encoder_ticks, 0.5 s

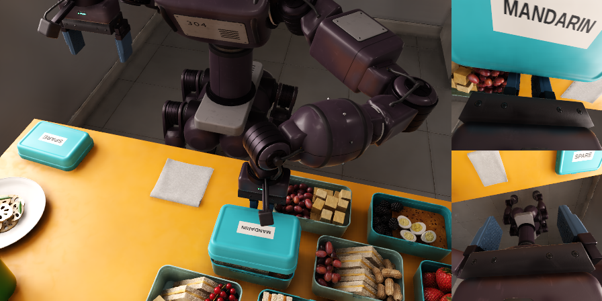R joints 150 70 -81 109 -61 97 -106, 626 -114 332, 0 0 -100, 0 -100 0, 94. L joints 94 71 -50 104 79 -95 55, 735 249 77, 7 4 -100, 3 -100 -4, 21. Torso joints 84. Camera 1205 296 754, -66 -18 -73, -26 97 0
3749,2841,1122,3292,1356,3154,838,94,3112,2853,1476,3234,2948,966,2675,21,84

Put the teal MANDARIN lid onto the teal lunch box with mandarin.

3749,2841,1121,3292,1356,3154,838,94,3102,2850,1472,3224,2936,979,2666,0,84
